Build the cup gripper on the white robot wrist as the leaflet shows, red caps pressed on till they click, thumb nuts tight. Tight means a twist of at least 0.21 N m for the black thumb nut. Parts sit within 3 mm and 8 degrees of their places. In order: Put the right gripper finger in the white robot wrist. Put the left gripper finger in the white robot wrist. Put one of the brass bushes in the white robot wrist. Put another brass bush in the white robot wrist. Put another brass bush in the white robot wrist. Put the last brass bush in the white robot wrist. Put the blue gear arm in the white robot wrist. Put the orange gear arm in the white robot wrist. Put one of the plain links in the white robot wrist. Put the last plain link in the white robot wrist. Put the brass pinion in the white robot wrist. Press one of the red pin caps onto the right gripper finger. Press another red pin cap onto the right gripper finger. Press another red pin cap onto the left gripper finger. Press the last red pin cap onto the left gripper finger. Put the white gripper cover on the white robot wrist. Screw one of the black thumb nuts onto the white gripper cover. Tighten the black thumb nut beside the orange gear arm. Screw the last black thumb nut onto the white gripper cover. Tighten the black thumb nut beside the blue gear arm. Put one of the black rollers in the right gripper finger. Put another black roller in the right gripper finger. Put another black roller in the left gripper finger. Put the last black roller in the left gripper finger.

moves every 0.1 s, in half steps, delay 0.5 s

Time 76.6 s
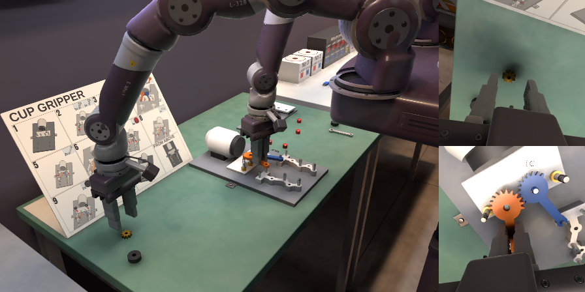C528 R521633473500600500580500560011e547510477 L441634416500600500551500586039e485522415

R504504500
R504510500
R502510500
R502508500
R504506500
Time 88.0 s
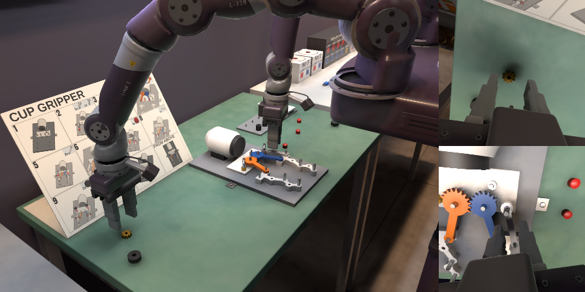C528 R534628494500600500536500593023e552501493 L441634416500600500551500586039e485522415

R581504568500514498500
R579504566500514498500
R579504566502514500500
R581504568502516500500
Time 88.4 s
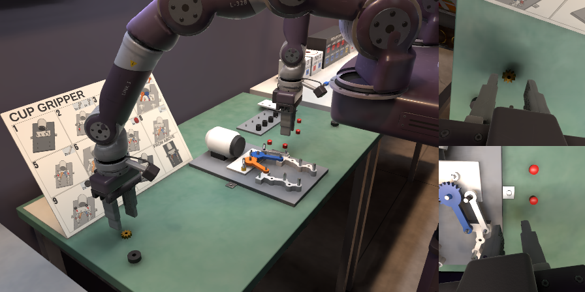C528 R548626506500600500544500590027e557499506 L441634416500600500551500586039e485523415

R581504568502516498500e558506579 Le502502500
R579504568502514498500
R579504566502514498500
R581504566502514498500
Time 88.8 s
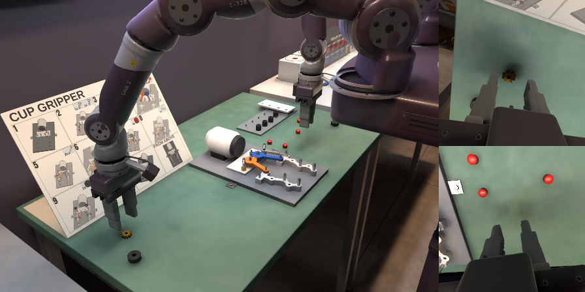C528 R564627521500600499553501585027e567499523 L441634416500600500551500586039e485523415

R581504566502514498500
R579504566502514498500
R577504566502514498500
R575506564502514498500
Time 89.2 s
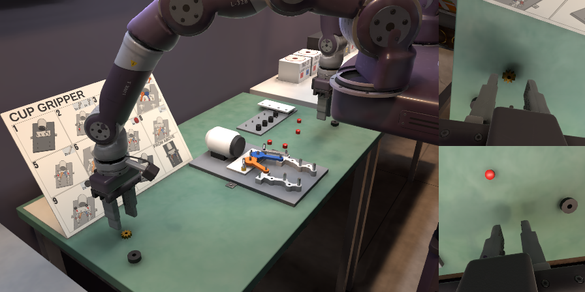C528 R581628535499600499562501578027e583500539 L441634416500600500551500586039e485523415

R567512555500512498500
R546522538500508498500
R525528521
R510518508502502500500
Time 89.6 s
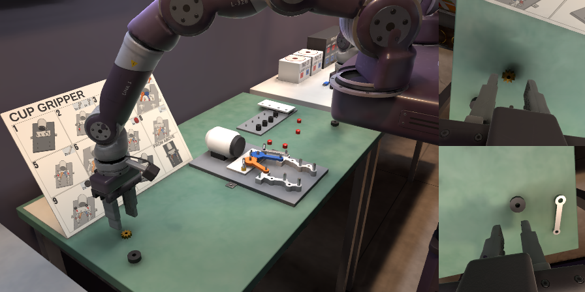C528 R598628549499600499570501571027e601501550 L441634416500600500551500586039e485523415

hold
R502500498
hold
hold
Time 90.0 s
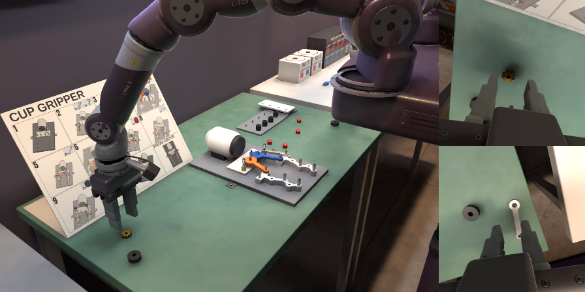C528 R610632560500600499575501566027e611506554 L441634416500600500551500586039e485523415

R502510496
R502522492
R504530490
R504534492
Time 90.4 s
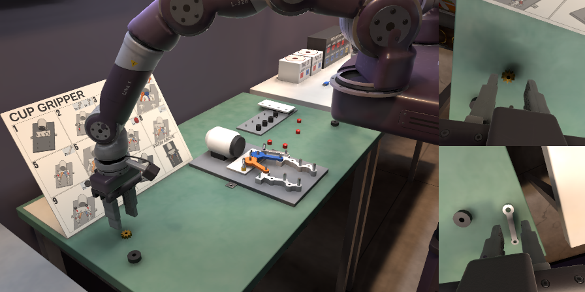C528 R610634560500600500575500566027e611507554 L441634416500600500551500586039e485523415

R502528496
R502520498
R502510498
hold
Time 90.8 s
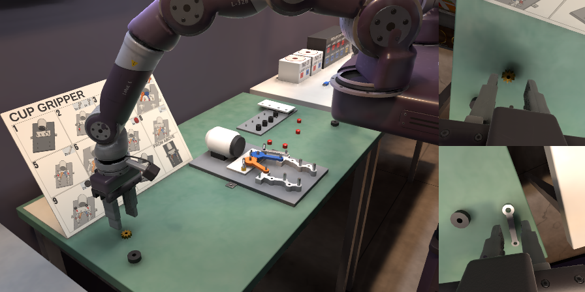C528 R611637559500600500575500566027e611511556 L441634416500600500551500586039e485523415

hold
R500498500500500500473
hold
hold
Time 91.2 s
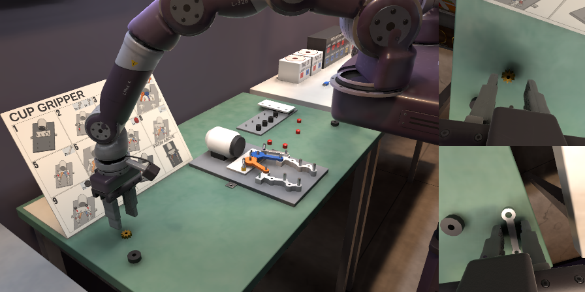C528 R611643559500600500575500566027e611516557 L441634416500600500551500586039e485523415

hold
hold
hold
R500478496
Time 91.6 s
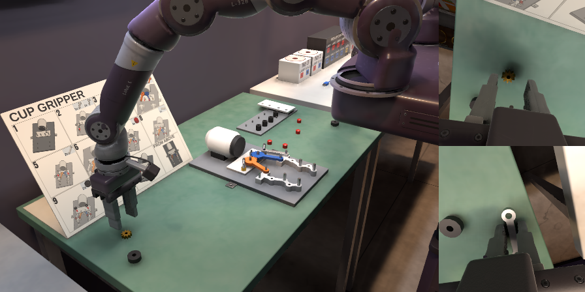C528 R611643559500600500575500566009e611516557 L441634416500600500551500586039e485523415

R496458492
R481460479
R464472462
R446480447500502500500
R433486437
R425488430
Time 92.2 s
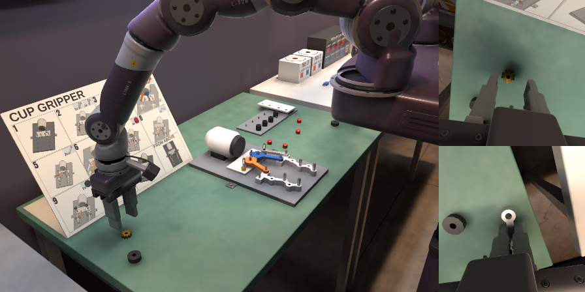C528 R610639558500600500575500566009e611512555 L441634416500600500551500586039e485523415

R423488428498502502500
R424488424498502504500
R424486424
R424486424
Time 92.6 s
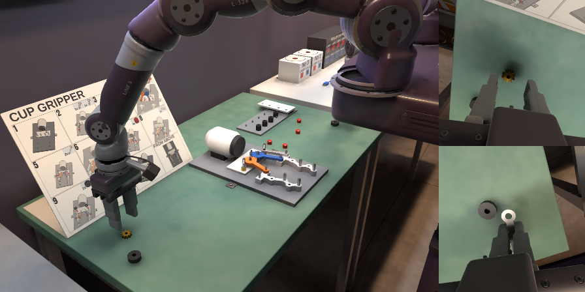C528 R599634548501600501576499565009e598507550 L441634416500600500551500586039e485523415

R423486426498502502500
R423488426
R421488426496502504500
R421486428
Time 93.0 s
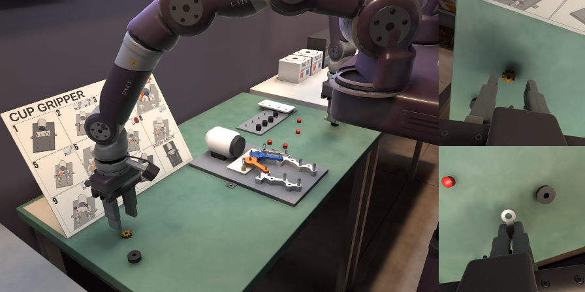C528 R582632532501600501577499564009e578505536 L441634416500600500551500586039e485523415

R423486428
R423486428498502502500
R425486428
R423486428
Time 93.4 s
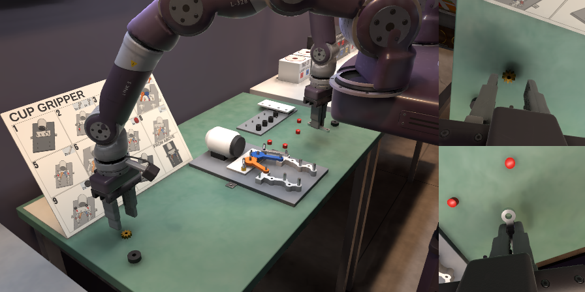C528 R565629516501600501578499563009e562502516 L441634416500600500551500586039e485523415

R423486428e489500433
R421484426500502500500
R424484424
R423486426498502502500
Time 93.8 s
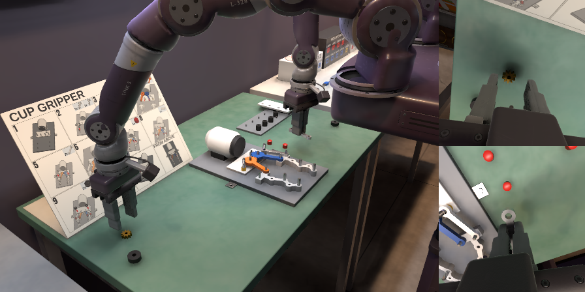C528 R548626500500600500578500562009e556499499 L441634416500600500551500586039e485523415

R425488430
R435496441
R450506454498502502500
R469522471
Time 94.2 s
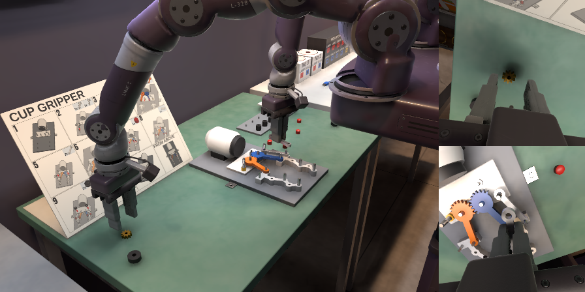C528 R531623484501600501579499561009e553499485 L441634416500600500551500586039e485523415

R485534485
R494524494
hold
hold
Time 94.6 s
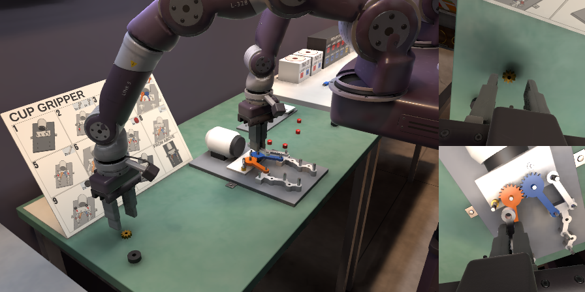C528 R517623471501600500579499561009e550504476 L441634416500600500551500586039e485523415

R504498502
hold
hold
R502504502
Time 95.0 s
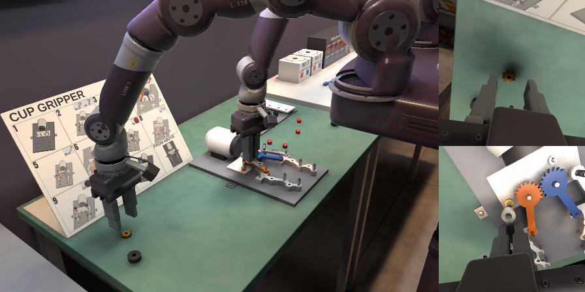C528 R514628469500600500580500560009e548509475 L441634416500600500551500586039e485523415

R502508502500502500500
R502508502
R502504502
R502504500
R504506500
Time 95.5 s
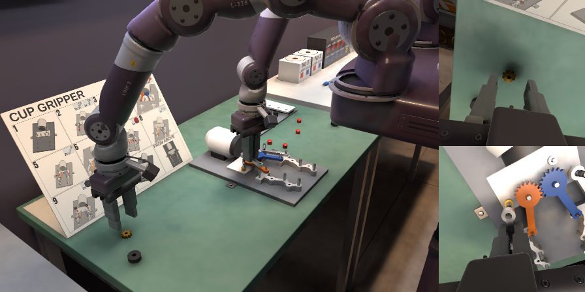C528 R514628469500600500580500560009e548509475 L441634416500600500551500586039e485523415

hold
hold
hold
R502504500
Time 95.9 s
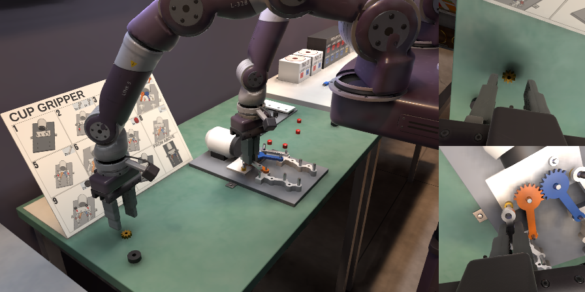C528 R514630469500600500580500560009e547511475 L441634416500600500551500586039e485523415

R502510500
R502514500
R502516500
R502516500
R504512500
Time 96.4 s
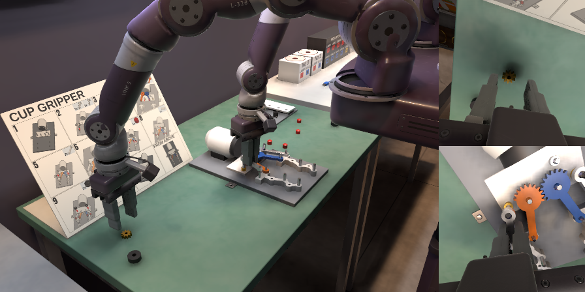C528 R514631469500600500580500560009e547512475 L441634416500600500551500586039e485523415

R504508500
R502508500
hold
hold
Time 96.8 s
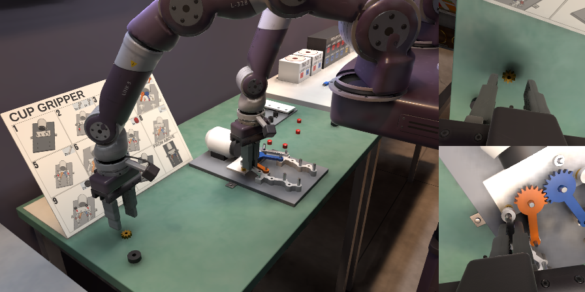C528 R514635469500600500580500560009e546515475 L441634416500600500551500586039e485523415

hold
R504502500500500500513
hold
hold
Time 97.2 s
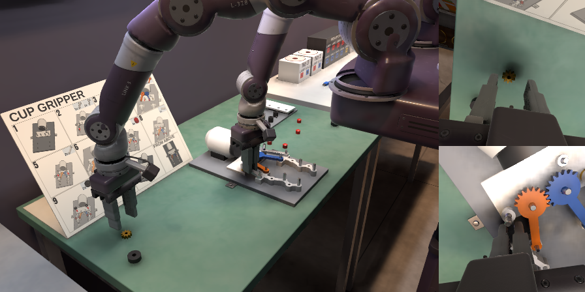C528 R514637469500600500580500560009e546517475 L441634416500600500551500586039e485523415

hold
hold
hold
hold
L506506496
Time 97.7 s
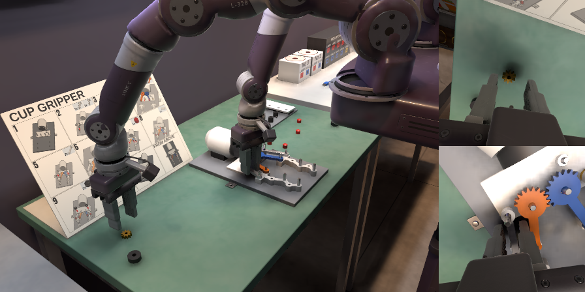C528 R514637469500600500580500560022e546517475 L441634416500600500551500586039e485523415

L508518492
L508526492
L506528494
L506522496
L504514500
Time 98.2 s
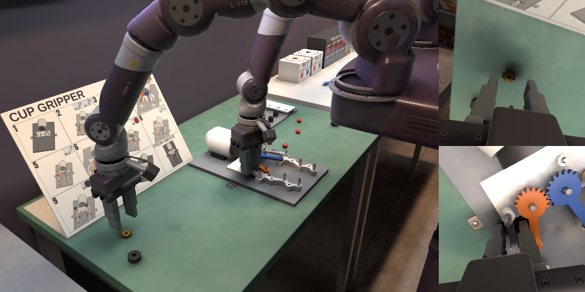C528 R515637469500600500580500560022e546517475 L441635415500600500551500586039e485523415

L504506500
L502500500
hold
hold
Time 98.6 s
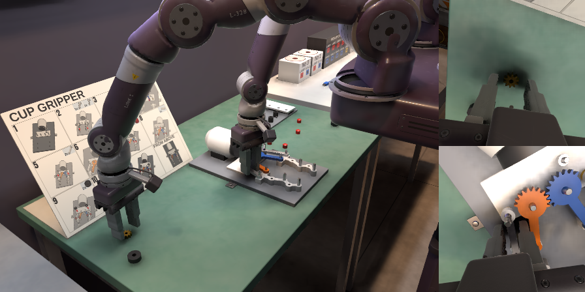C528 R514637469500600500580500560022e546517475 L442641414500600500551500586039e485528414

L502496500500500500461
hold
hold
hold
hold
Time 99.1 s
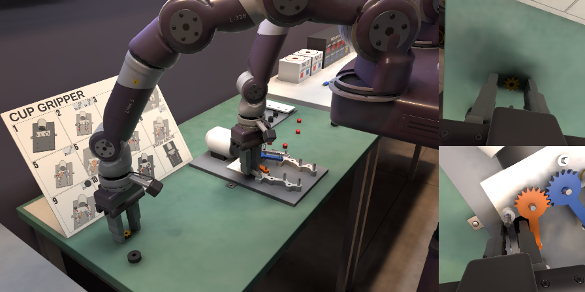C528 R514637469500600500580500560022e546517475 L442642414500600500551500586039e485529414

hold
R502474500 L506476502
R504452504 L510456508
R513444517 L529456527500502500500
R524448533500496500510 L548466546
R539464558500492500500 L561472563500502500500
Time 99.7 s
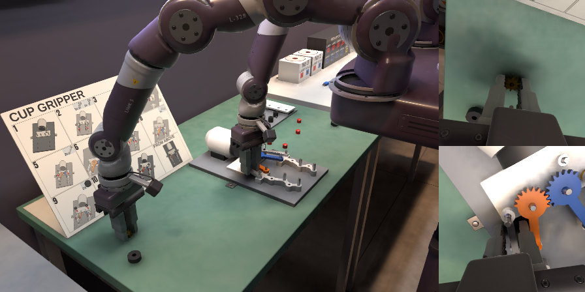C528 R514637469500600500580500560022e546517475 L442642414500600500551500586021e485529414

R552484579500490500500 L571476571
R556494589500488500500 L574478576500504498500
R560494591502488498500 L574478578
R562494591502488498500 L572478576500504498500
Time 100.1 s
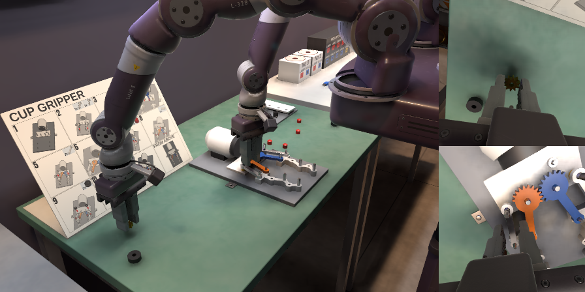C528 R516628472500600500580500560024e549507478 L446635418500600500552500585021e487519418

R562494591502488498500 L574478576
R562494593502488500500 L576478576502502498500
R562494593502488500500 L574478576502502498500
R560492593502486498500 L574478578500504500500
